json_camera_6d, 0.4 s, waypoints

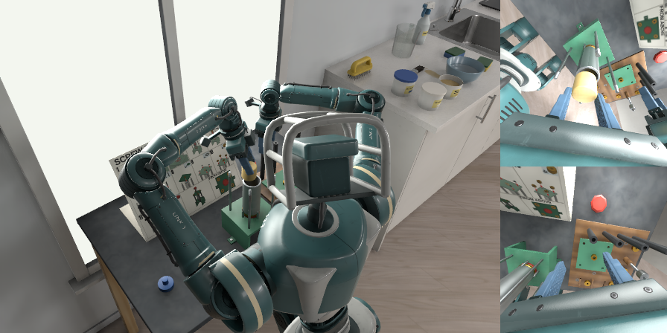R 58 -80 1394, -3 73 68, 46 -60 65, 70. L 0 -5 1176, 34 71 62, 7 -68 73, 43. Base. Camera 1090, 2 -73 -68
{"right": {"position": [0.058, -0.080, 1.394], "rotation": [-0.886, -0.334, 0.320, 0.462, -0.598, 0.655], "gripper": 0.070}, "left": {"position": [0.000, -0.005, 1.176], "rotation": [-0.938, 0.203, 0.282, 0.075, -0.676, 0.733], "gripper": 0.043}, "base": [0.000, 0.000, 0.000]}

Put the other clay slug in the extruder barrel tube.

{"right": {"position": [0.058, -0.080, 1.393], "rotation": [-0.887, -0.328, 0.325, 0.462, -0.594, 0.659], "gripper": 0.070}, "left": {"position": [0.007, 0.000, 1.189], "rotation": [-0.937, 0.205, 0.283, 0.072, -0.679, 0.730], "gripper": 0.037}, "base": [0.000, 0.000, 0.000]}
